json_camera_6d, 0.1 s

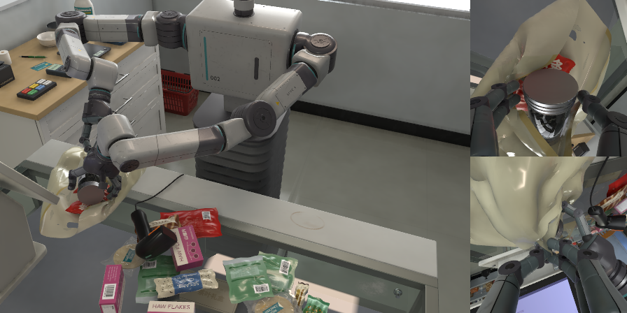R -393 -8 1141, -6 98 -19, 90 -2 -43, 0, tips 0 -4 146, 12 6 147, -12 4 146. L -394 89 1139, -47 62 63, -87 -20 -45, 85, tips 0 52 146, 12 -51 147, -12 -50 147. Camera 1785, 3 -79 -61
{"right": {"position": [-0.393, -0.008, 1.141], "rotation": [0.426, 0.194, 0.883, 0.902, -0.025, -0.430], "gripper": 0.000, "thumb": [0.000, -0.004, 0.146], "index": [0.012, 0.006, 0.147], "middle": [-0.012, 0.004, 0.146]}, "left": {"position": [-0.394, 0.089, 1.139], "rotation": [0.145, 0.761, -0.632, -0.872, -0.204, -0.446], "gripper": 0.085, "thumb": [0.000, 0.052, 0.146], "index": [0.012, -0.051, 0.147], "middle": [-0.012, -0.050, 0.147]}}

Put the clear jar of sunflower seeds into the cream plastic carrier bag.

{"right": {"position": [-0.393, -0.008, 1.141], "rotation": [0.427, 0.195, 0.883, 0.902, -0.025, -0.431], "gripper": 0.000, "thumb": [0.000, 0.028, 0.124], "index": [0.012, -0.021, 0.132], "middle": [-0.012, -0.020, 0.132]}, "left": {"position": [-0.393, 0.090, 1.139], "rotation": [0.146, 0.761, -0.632, -0.872, -0.203, -0.446], "gripper": 0.085, "thumb": [0.000, 0.052, 0.146], "index": [0.012, -0.051, 0.147], "middle": [-0.012, -0.051, 0.147]}}
